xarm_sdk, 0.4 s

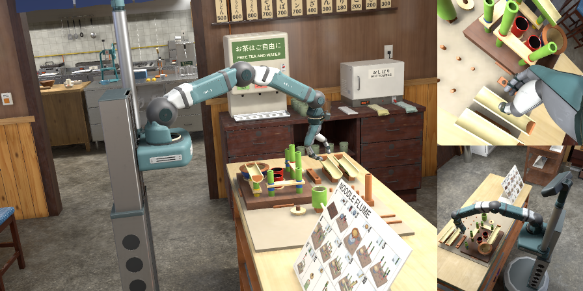R 709 148 133, 55 -8 -83, -82 8 -56, 26, tips 15 25 124, 24 66 125, 6 66 125. Base. Camera 108 -1681 736, 8 96 -27, 99 -11 -8
arm.set_servo_cartesian([709.2, 147.7, 133.2, -145.9, -1.2, -96.5])
arm.set_gripper_position(233)
arm.move_thumb(15.3, 24.8, 123.8)
arm.move_index(23.7, 66.2, 125.0)
arm.move_middle(6.4, 65.9, 124.6)
base.move(0.0, 0.0, 0.0)

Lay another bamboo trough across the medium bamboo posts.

arm.set_servo_cartesian([728.5, 202.6, 98.3, -143.2, 0.1, -92.3])
arm.set_gripper_position(249)
arm.move_thumb(15.3, 25.3, 124.6)
arm.move_index(23.7, 68.0, 125.4)
arm.move_middle(6.4, 68.4, 125.4)
